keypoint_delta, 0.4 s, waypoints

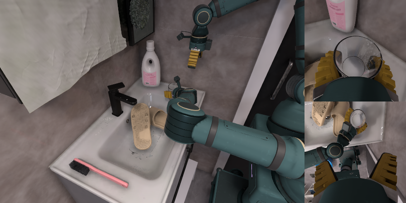R 191 335 715, 0 100 0, 42 0 91, 87. L 113 552 786, -25 46 85, 96 1 28, 63. Camera 613, -1 62 79, 100 2 0

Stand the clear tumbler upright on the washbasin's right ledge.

R500500500 L520501547499501493541501517
